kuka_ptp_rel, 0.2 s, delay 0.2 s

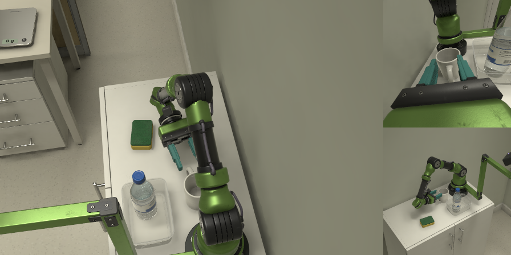R joints -3 50 10 97 -66 149 -56, 231 34 912, -96 -22 -19, -23 97 0, 48. Camera -350 119 1939, 56 -9 -82, -17 -99 -1

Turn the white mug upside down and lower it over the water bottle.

PTP_REL {A1 -0.16, A2 2.41, A3 -0.27, A4 -0.25, A5 3.04, A6 -4.37, A7 3.37}
